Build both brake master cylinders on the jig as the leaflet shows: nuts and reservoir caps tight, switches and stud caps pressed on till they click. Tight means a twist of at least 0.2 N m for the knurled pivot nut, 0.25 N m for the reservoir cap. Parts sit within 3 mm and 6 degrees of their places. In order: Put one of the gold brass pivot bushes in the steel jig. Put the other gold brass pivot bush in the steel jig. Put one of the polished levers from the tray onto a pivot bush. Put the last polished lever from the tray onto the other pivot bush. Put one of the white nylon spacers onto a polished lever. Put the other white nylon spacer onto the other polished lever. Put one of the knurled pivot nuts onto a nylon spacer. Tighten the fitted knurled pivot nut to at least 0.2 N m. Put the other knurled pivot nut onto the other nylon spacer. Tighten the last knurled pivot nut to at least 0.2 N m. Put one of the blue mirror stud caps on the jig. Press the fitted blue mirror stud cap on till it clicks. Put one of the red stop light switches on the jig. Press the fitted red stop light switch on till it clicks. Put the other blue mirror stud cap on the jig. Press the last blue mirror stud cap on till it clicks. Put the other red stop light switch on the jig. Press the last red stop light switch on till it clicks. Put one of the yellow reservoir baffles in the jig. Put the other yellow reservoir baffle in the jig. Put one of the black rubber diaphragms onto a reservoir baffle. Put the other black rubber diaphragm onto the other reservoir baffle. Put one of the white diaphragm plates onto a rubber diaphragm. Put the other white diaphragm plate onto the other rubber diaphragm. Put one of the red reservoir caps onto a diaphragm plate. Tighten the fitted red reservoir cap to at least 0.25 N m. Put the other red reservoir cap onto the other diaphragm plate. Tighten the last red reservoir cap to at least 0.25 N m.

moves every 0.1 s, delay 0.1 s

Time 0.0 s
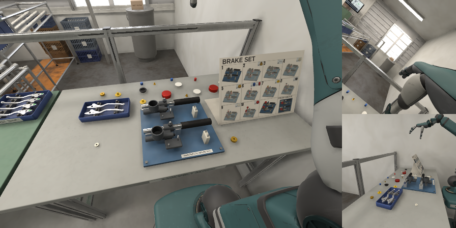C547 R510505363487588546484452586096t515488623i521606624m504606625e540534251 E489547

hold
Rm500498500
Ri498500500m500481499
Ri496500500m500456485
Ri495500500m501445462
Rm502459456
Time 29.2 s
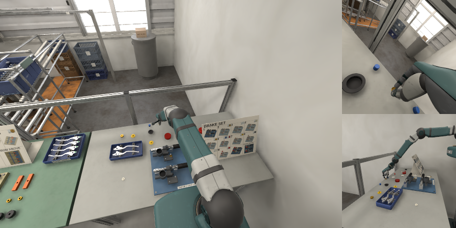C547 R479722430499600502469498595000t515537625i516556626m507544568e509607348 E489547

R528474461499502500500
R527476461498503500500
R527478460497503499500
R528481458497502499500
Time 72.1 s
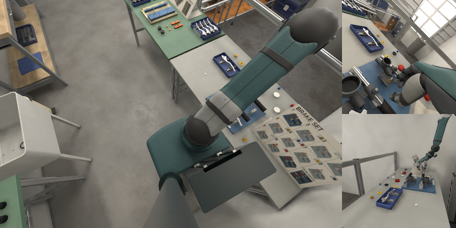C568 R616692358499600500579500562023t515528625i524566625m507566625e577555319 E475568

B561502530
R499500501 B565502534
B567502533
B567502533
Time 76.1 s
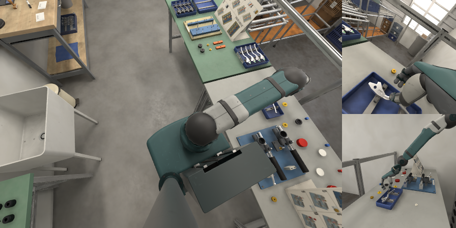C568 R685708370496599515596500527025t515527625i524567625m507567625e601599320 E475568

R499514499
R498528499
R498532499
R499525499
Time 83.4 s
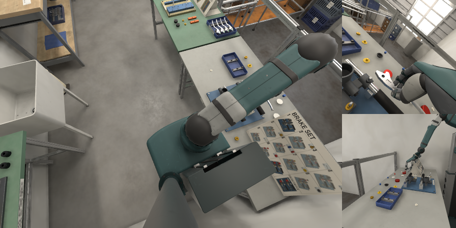C568 R644695359499600509590497543009t515535624i523560625m507558625e587565319 E475568

R462511493
R473517495
R486519498501500501500
R496517500
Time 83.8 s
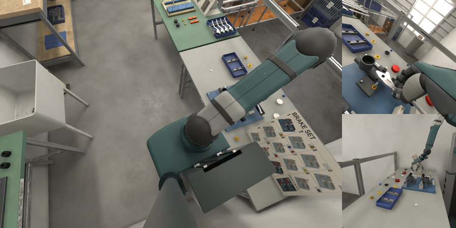C568 R634702357498599511590498543009t515535624i523560625m507558625e587566321 E475568

R499512500
R500506499
R500502499
R501501499500500500500
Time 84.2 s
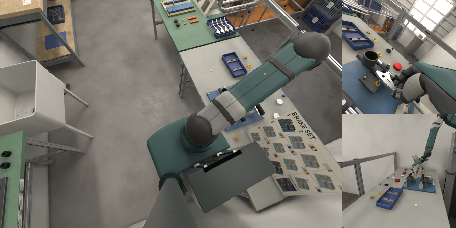C568 R634704357498599510590498543009t515535624i523560625m507558625e588569322 E475568

R501501500
hold
hold
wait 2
R500502500
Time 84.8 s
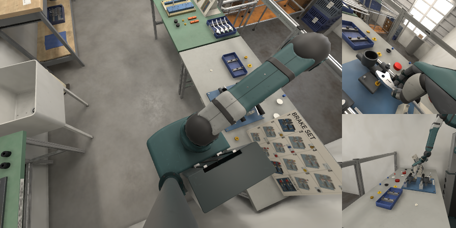C568 R634705357498599510590498543009t515535624i523560625m507558625e588570322 E475568

R500503500500501501500
R499504499
R499505499500500500500
R499505500
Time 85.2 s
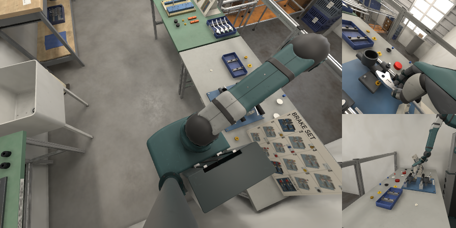C568 R634706357497599511591499542009t515535624i523560625m507558625e589571322 E475568

R500504501
R500503501
R500503500
R500504500
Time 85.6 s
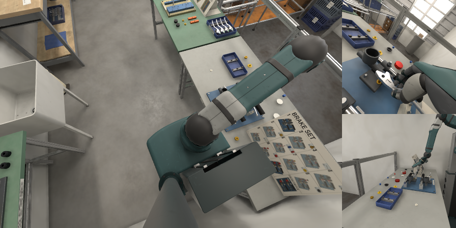C568 R634708357497599511591498542009t515535624i523560625m507558625e590572323 E475568

R501505500
R500506500
R500506500
R500505500t500508497i500495498
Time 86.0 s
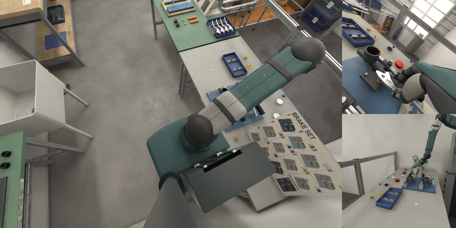C568 R634710357497599510591498542009t515535624i523560625m507558625e590575323 E475568

R500504499
hold
hold
hold
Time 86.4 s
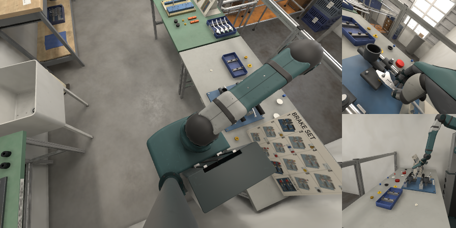C568 R634712357497599511591498542009t515535624i524559625m507558625e591576323 E475568

hold
R501500500
hold
hold
hold
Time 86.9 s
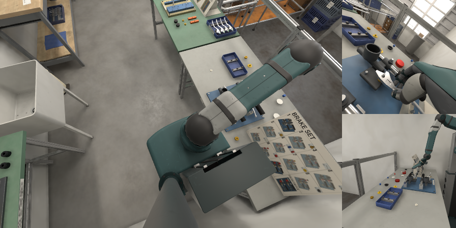C568 R634712357497599510591498542009t514535624i524559625m507558625e591576323 E475568

R500500500
hold
hold
R500500500
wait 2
R501500501
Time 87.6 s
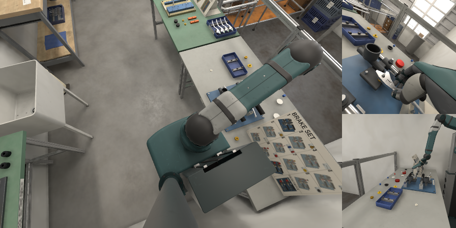C568 R634712357497599510591498542009t514535624i524559625m507558625e591576323 E475568

hold
hold
hold
hold
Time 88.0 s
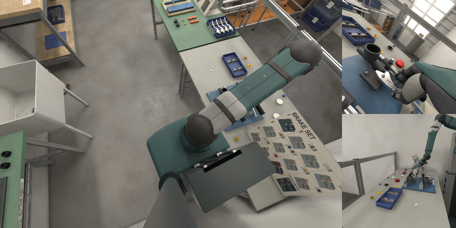C568 R635712358497599510591498542009t514535624i524559625m507558625e591576323 E475568

R501500500
hold
R500500501
R498500500
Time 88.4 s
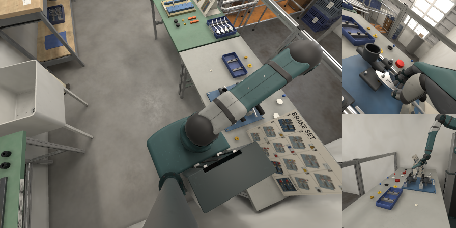C568 R635712358497599511591498542009t514535624i524559625m507558625e591576323 E475568

hold
Rt502509498
R500500499
R501500499
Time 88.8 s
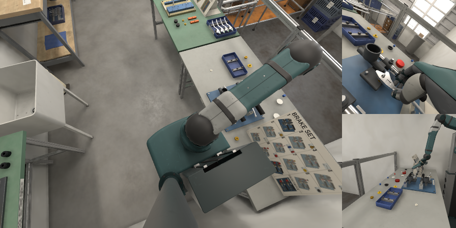C568 R634712358497599510591498542009t515535624i524559625m507558625e591576323 E475568

hold
R501500500
R500500501
hold
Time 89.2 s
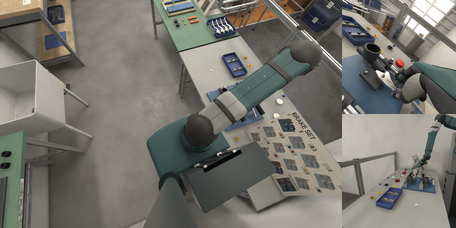C568 R635712358497599510591498542009t515535624i524559625m507558625e591576323 E475568

R500501500
hold
R500500500
hold
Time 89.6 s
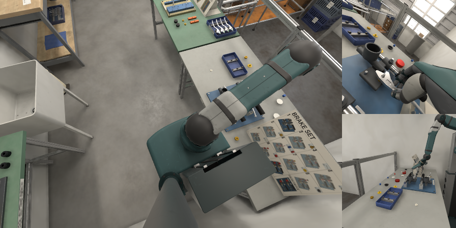C568 R635713358497599510591498542009t515535624i524559625m507558625e591577324 E475568

hold
hold
R500501500
R500502500
hold
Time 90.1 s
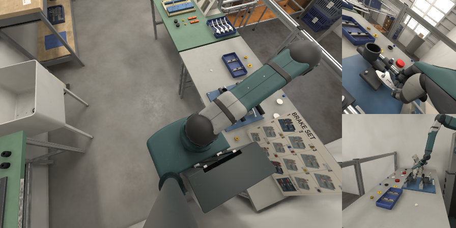C568 R635713358497599510591498542009t515535624i524559625m507558625e591577324 E475568

R500501500
hold
R500501499
hold
hold
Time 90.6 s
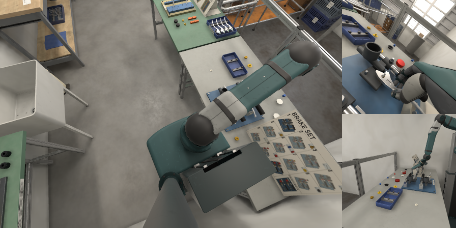C568 R635714358497599510591498542009t515535624i524559625m507558625e592577324 E475568

hold
Rt500505499i500498500m500498499
Rt499500500i500499500m500499500
Rt500498500i500502500m500502500
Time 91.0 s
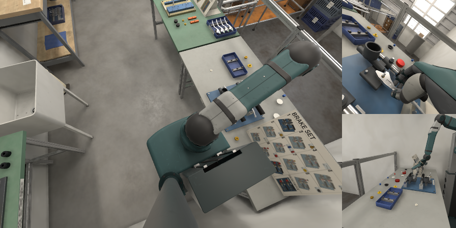C568 R635714358497599510591498542011t514534625i524559625m507559625e592577324 E475568

Rt500496500i500504500m500504500
Rt501495500i500507500m500507500
Ri500504500
hold
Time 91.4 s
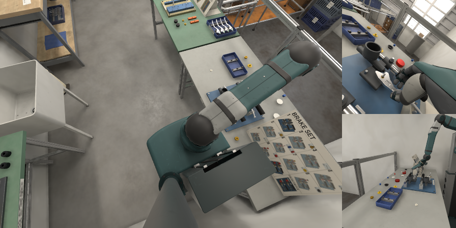C568 R635714358497599510591498542022t515529625i524565625m507565625e592577324 E475568

hold
R500495501499499500500
R500488501498497499500
R499478501497495498500
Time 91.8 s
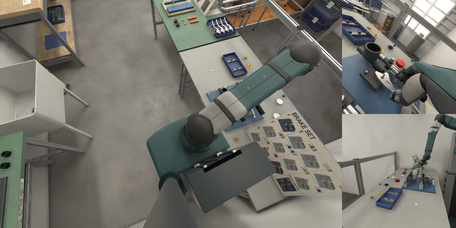C568 R635710358498600508589498545022t515528624i524565625m507566625e591575323 E475568

R499469500495493497500
R499466500495492497500
R499471501495493498500
R499481501497495499500
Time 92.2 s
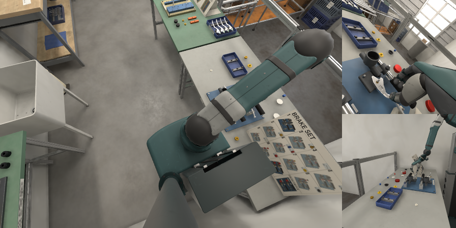C568 R635698358501600502585498553022t515528624i524565625m507566625e585564321 E475568

hold
hold
R500500500
hold
Rt500498500i500503501m500499500
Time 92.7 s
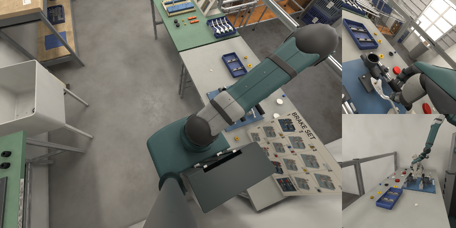C568 R635696358501600501584498555023t515528624i524565625m507566625e584563320 E475568

Rt500490502i499512503m499492494
Rt500476502i496526502m498479476
Rt500467499i493533498m499478459
Rt500470497i493527496m500489464
